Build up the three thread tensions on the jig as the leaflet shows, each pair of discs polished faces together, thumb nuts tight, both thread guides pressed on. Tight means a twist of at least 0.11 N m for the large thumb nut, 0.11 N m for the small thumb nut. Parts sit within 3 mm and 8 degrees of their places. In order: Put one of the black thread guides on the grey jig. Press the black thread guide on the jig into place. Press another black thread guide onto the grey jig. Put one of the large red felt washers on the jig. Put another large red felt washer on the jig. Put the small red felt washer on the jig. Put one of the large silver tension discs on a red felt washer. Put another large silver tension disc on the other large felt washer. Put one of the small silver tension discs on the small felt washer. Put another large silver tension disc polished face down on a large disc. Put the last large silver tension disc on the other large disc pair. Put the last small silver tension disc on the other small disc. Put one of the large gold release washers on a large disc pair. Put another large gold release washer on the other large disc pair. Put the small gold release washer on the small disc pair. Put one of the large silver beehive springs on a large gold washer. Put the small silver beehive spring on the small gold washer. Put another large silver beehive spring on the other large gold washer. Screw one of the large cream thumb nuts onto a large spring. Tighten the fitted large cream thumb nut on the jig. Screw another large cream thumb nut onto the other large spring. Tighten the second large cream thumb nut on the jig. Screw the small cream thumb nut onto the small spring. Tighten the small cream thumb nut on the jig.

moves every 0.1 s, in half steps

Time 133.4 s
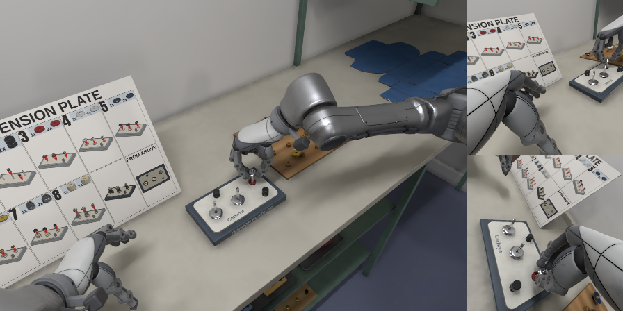C543 R502637380500600501403500523015t516534634i526563635m507567635r490546564e614604385 L445634320537589526531515406104t509510633i525388635m506387635r489387631e405572204

R502518499t499504499r500499501
R502516500t499504499
R502514500t499504499
R502510500t499505499m500497499
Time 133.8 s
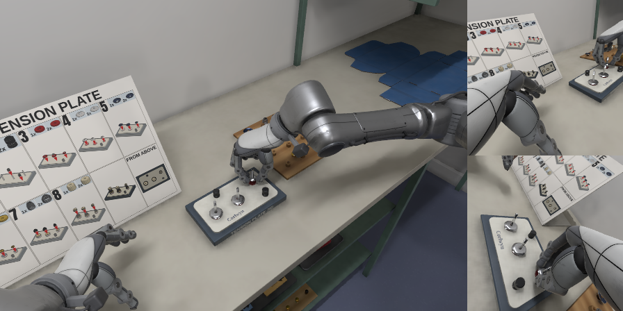C543 R502641380500600501403500523015t516533634i526563635m507566636r490545564e614607384 L445634320537589526531515406104t509510633i525388635m506387635r489387631e405572204

R500506498t499505499r500500501
R500502498t499505499
Rt499505499
Rt499504499
Rt499504499
